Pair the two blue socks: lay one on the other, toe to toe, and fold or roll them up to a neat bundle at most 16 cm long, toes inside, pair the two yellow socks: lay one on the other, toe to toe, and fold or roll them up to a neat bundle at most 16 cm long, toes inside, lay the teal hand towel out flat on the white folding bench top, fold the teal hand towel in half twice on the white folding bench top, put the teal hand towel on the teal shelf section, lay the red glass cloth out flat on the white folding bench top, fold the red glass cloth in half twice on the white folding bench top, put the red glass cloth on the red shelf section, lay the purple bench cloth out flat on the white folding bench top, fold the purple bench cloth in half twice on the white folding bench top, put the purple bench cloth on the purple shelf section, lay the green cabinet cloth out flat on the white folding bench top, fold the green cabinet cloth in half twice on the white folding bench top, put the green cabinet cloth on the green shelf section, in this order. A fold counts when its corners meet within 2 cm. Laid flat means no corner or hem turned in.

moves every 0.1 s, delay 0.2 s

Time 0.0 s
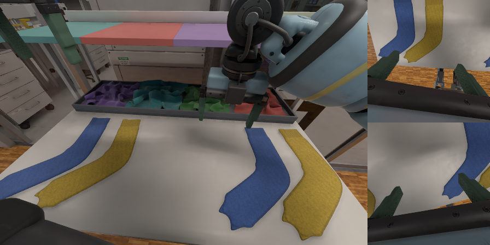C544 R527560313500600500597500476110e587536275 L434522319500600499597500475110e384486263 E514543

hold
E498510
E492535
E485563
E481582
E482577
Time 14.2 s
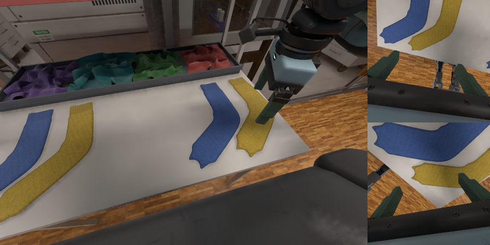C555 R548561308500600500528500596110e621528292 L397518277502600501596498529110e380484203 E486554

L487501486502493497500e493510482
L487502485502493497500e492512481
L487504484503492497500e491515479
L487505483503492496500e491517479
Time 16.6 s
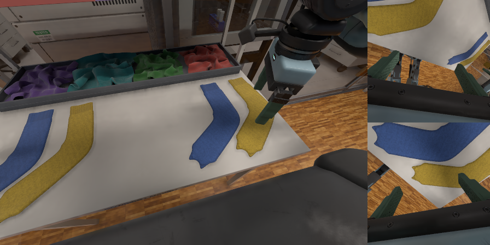C555 R548562308500600500528500596110e621528292 L408543272548585521566450556110e360545205 E486554

L548503524493502499500e514498551
L548504520493502502500e517493549
L548503516493502504500e520488548
L547502513494501505500e521484543
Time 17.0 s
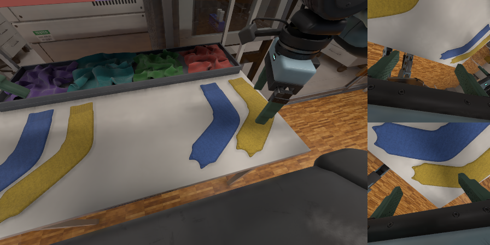C555 R548561308500600500528500596110e621528292 L427546284553584509565453560110e364546228 E486554

L546504510494500507500e524482541
L544504507495500509500e526479537
L540505505497500509500e526478532
L537506503498500510500e526477528
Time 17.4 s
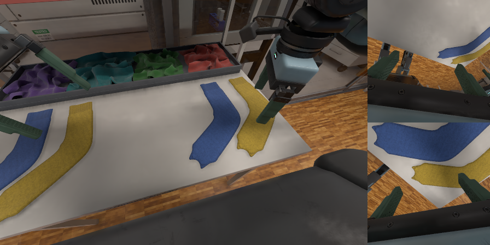C555 R548561307500600500528500596110e621527292 L448546289546589499570465563110e374539247 E486554

L533507501498499511500e526478525
L530506501499499511500e527476522
L526508500500498511500e526478518
L522507500501498510500e524478514
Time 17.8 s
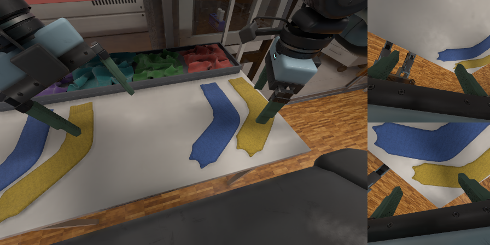C555 R548561308500600500528500596110e621528292 L464549291531595495574479564110e386529260 E486554

L518508499501498510500e523481512
L516506499501498509500e521482510
L513506499501498508500e519484508
L510506500502498507500e516487505
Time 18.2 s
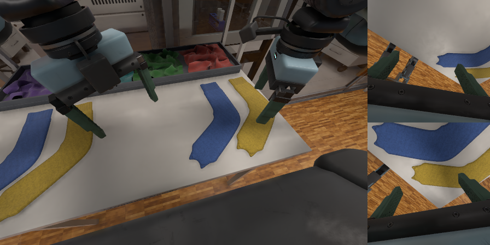C555 R548561308500600500528500596110e621528292 L474552291516599496574491566110e396520267 E486554

L508506500502498506500e514489504
L506504500501499505500e511491503
L505502500501499504500
hold
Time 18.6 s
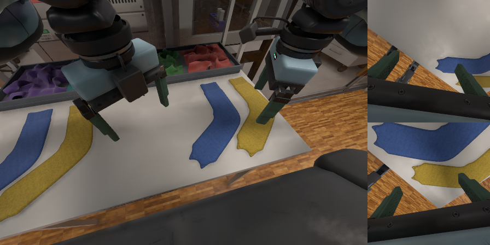C555 R548561307500600500528500596110e621528292 L479555290505600498573498569110e404514270 E486554

L501501500501500501500
hold
hold
hold
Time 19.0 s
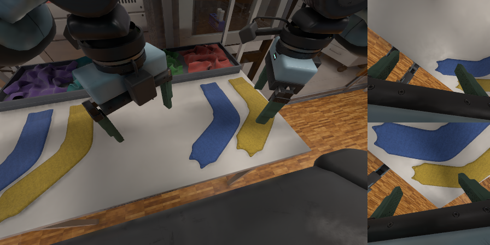C555 R548561308500600500528500596110e621528292 L480556291501600500572500569110e407512270 E486554

R499502504500499500493 L503501500500499500493
R497504510500497500486 L506504500500499500486
R494507518499495500500 L511508501500499500500
R492510525500494500492 L514511501500498500492
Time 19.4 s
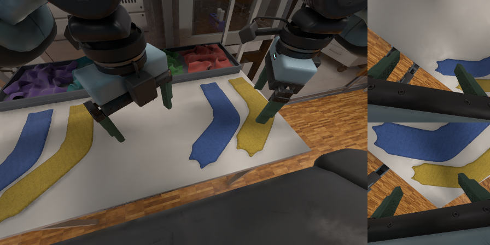C555 R548561308500600500527500596103e621528292 L480556291501600500572500570103e407512271 E486554

R490514533500492500500 L519515501500497500500
R488516538500490500493 L522517502500497500493
R487518542500489500500 L525519502500497500500
R486519545501489500493 L526520502500497499493
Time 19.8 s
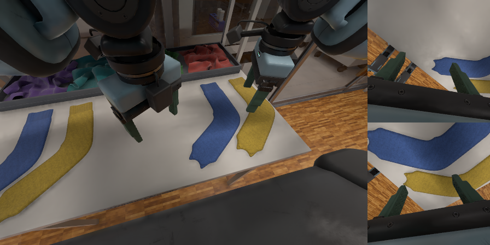C555 R545565319500600499518501598088e616530296 L486561291500600500570500572088e412514273 E486554

R485520545501489500500e475505515 L527521502500497499500e523507509
R485521545501488500493e474504515 L527521502500496500493e525505508
R486520543501489500500 L526522501500496500500
R488520540501490500493 L525522501500497500493
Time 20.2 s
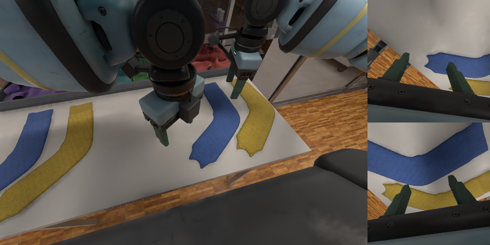C555 R539574337500600499502501600074e606534303 L497570292501600499566500575074e422517278 E486554

R488518534501491500500 L523520501500498499500
R490518528501492500495 L520519501501498499495
R493514521501494500500 L515517501501498500500
R495513514501496500500 L511515500500499500500
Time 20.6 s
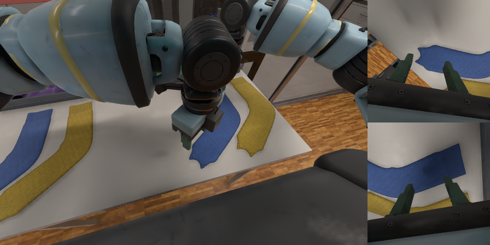C555 R533582354501600499486501599060e595536309 L508578292501600499563500578060e432521281 E486554

R496512509501497500500 L508515500500499500500
R497512507501498500497 L507516500500499500497
R497511506500498500507 L508516500500499500507
R498511505500498500500 L507515500
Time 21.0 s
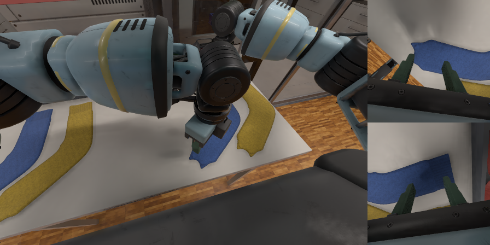C555 R531588361501600499479501598055e589539311 L513585292501600500561500579055e438524282 E486554

R499510505500498500500 L505513500
R499509504 L504511500
R498506502e498499500 L503508500
R499504501500499500503 L502505500500499499503
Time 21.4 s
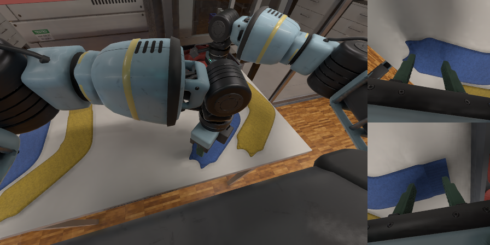C555 R530593363501600499476501597052e587541311 L516592292500600500560500580052e441528283 E486554

L501502500
R500501500500500501495 L500501500500500500495
hold
hold
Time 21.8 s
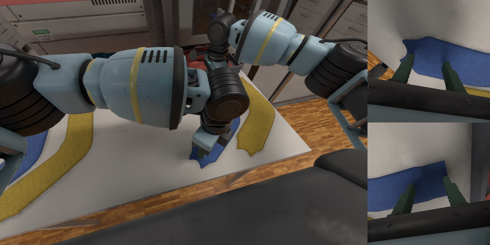C555 R530595364501600499475501597055e586542311 L517594292501600499560500580055e442530283 E486554

hold
hold
R500502500 L500502500
R500503500 L500505500
R500504500 L500506500
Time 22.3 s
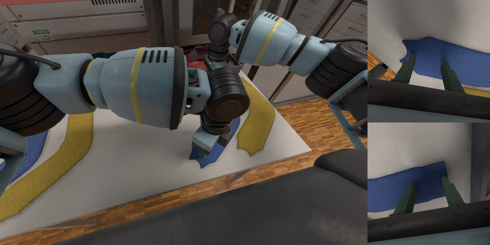C555 R530595364500600499475501597050e586542311 L517594292501600499560500580050e442530283 E486554

R500504500 L500505500
R500503500 L500503500
hold
hold
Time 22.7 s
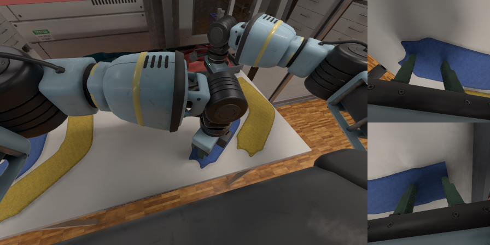C555 R530597364500600499475501597050e586542311 L517597292501600499560500580050e442531283 E486554

R500501500 L500501500
R500502499 L500502500
R500502499 L500503500e501498500
R500502500
L500501500
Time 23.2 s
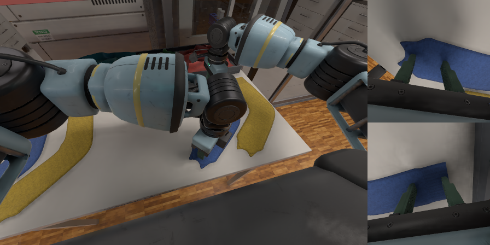C555 R530597364500600499475501597050e586543311 L517597292501600499560500580050e442532283 E486554

L500501500
hold
hold
R500501500 L500502500
R500502500
L500503500
R500503500
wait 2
R501503499500500499493 L501505501500500500493
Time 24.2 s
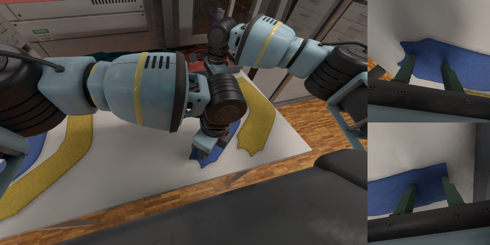C555 R530597364500600500475500597050e587543311 L517597292501600500560500580050e442530283 E486554

R501504498500500499490 L502505502500500500490
R501504497499500500492 L502505502500500500490
R502504497499500500490 L502505503500500500490
R502504497 L502505503
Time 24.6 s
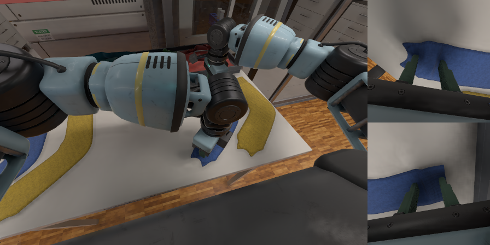C555 R530597363501600500475500597036e587543311 L518597293501600500560499580037e443531283 E486554

R502504497500500500494 L501505503500500500493
R502504497 L502505503
R502504497499500500493 L502505503499500500494
R501504497 L502505503
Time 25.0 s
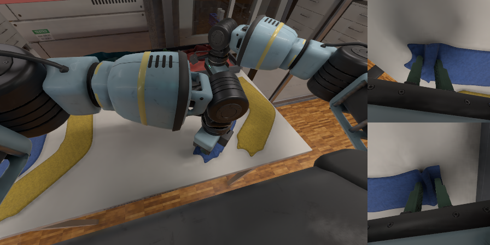C555 R530597362500600501475499597024e588543311 L519597294501600500560499580024e443531283 E486554

R501504497499500500494 L502505503500500500493
R502504496 L502505503
R502504496499500499495 L502505503500500501497
R502504497 L502505504
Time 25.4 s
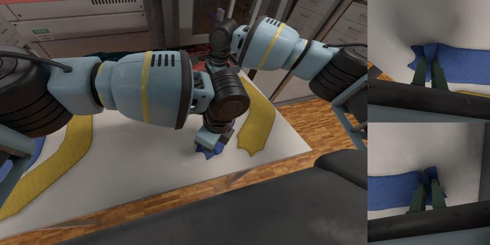C555 R531597361500600500475500597012e589543311 L520597295501600500560499580011e444531283 E486554

R501504497 L502505503500500500495
R502504496 L502505503
L502505503
R501504498
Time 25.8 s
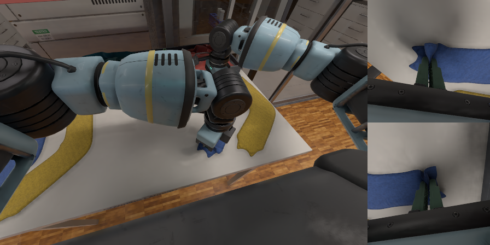C555 R531597359501600500475500597006e590543310 L520597296501600500560499580004e445531283 E486554

hold
R501504499
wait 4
R500501500501500501500 L500502501
R500497499502500501500 L500499501
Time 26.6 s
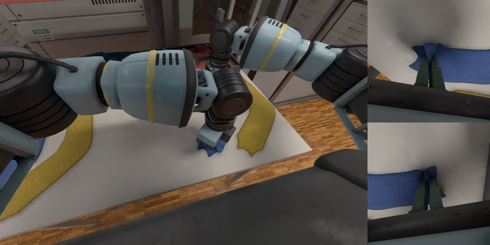C555 R531597359501600500475500597006e591543310 L521597296501600500560499580004e446531283 E486554

R499491499503500501500 L499492500
R497484498505500502495e507490497 L498485499
R496479498507501502500 L497480499
R496478498507501502500 L497478499
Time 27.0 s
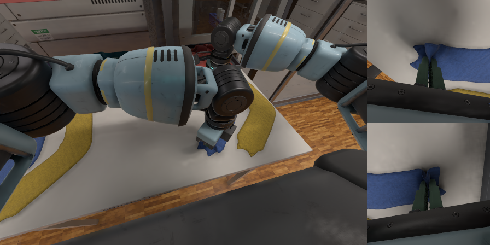C555 R530595358499600504475496597005e592543309 L520595296501600500560499580004e445531283 E486554

R496479497505500502500 L496479499
R495477498504500501500 L495478499
R491476498504500501500 L492477498
R487475496503500501500 L488475497
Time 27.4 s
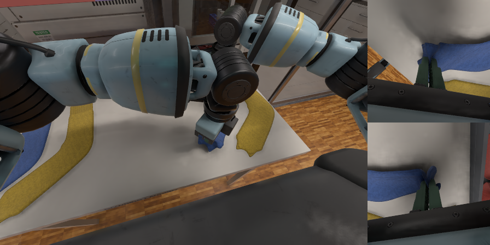C555 R529586357496599513476487596004e595540308 L519587296501600500560499580004e443527283 E486554

R483472495502500501500 L482473496
R478471495502500500500e485483504 L479471495
R477471495502500500500 L478472495
R479474495502500500500 L479474495e481484493
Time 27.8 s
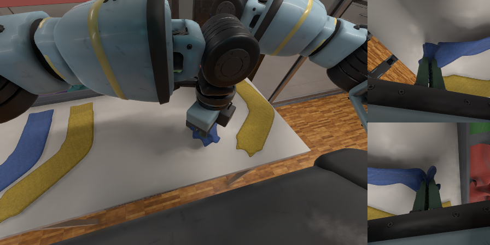C555 R522575356495598517476482595004e593535309 L512576295501600500560499580004e438521282 E486554

R484481496 L484481496
R489488497 L489487497
R494494499 L495493498
L498498500
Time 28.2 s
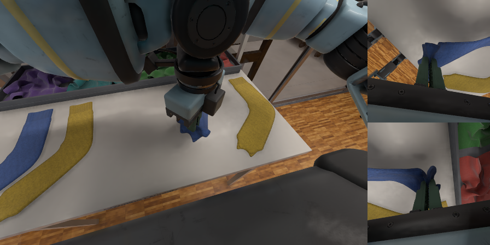C555 R514564353495598519476480595004e586529311 L505565293501600500560499580004e430515279 E486554

R500500500
hold
hold
hold
hold
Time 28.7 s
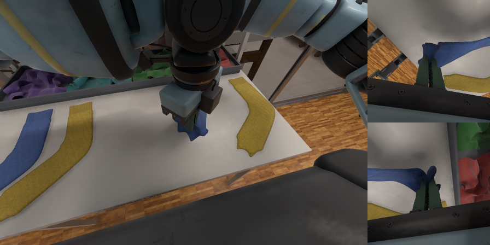C555 R513563353495598519476480595004e584528311 L504564293501600500560499580004e428514278 E486554

B500503500
B500507500
B500512500
B500517500
B500521500
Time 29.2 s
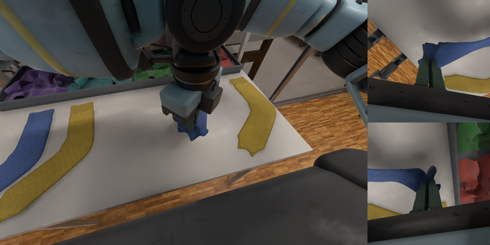C555 R513563353495598519476480595004e585528311 L504564292501600500560500580004e429514278 E486554

B500525500
B500528500
B500531500
B500534500
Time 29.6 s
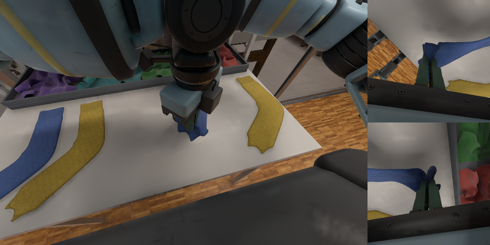C555 R513563353495598519476480595004e586528311 L504564293501600500560500580004e430514279 E486554

B499536500
B499537500
B500538501
B500538501
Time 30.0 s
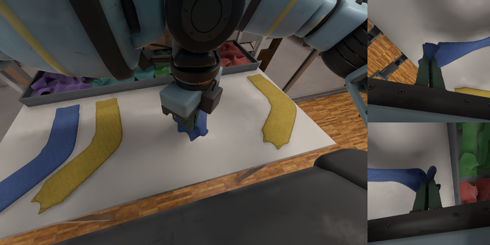C555 R514563353495598519476480595004e586528312 L504564292501600500560499580004e430514279 E486554

B500536500
B500535500
B500533500
B500530500
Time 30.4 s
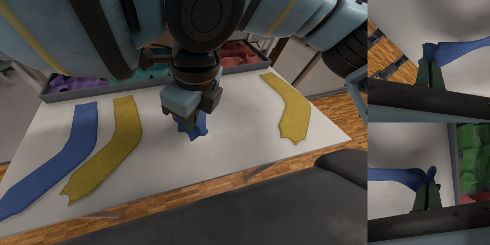C555 R514563353495598519476480595004e586528312 L504564293501600500560499580004e430514279 E486554

B500527500
L501500500 B500523500
B499519500
B499514500
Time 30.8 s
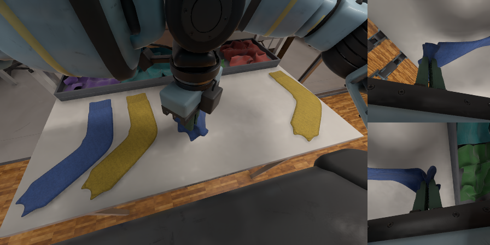C555 R514563353495598519476480595004e586528311 L504564293501600500560499580004e430514279 E486554

B500509500
B500504500
B500502500
hold
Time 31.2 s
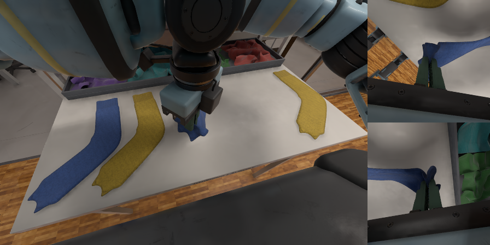C555 R514563353495598519476480595004e585528311 L504564293501600500560499580004e429514279 E486554

B500502500
B500503500
B500504500
B500505500
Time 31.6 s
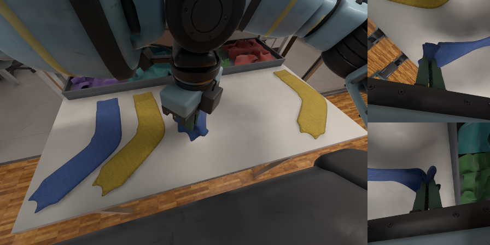C555 R513563353495598519476480595004e584528311 L504564292501600500560499580004e428514278 E486554

B500506500
B500507500
B500507500
B500508500
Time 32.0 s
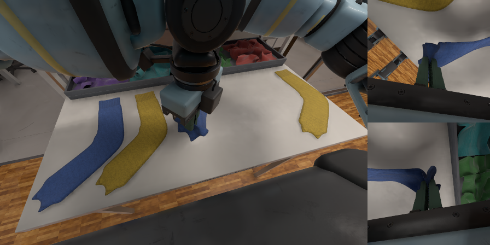C555 R514563353495598519476480595004e585528311 L504564292501600500560499580004e429514278 E486554

B500508500
B500509500
B500510501
B500510500
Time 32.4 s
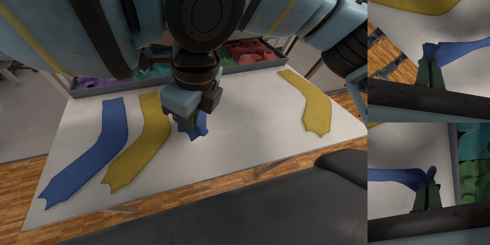C555 R514563353495598519476480595004e585528311 L504564292501600500560499580004e429514278 E486554

B500510500
B500510500
B500511500
B500511500
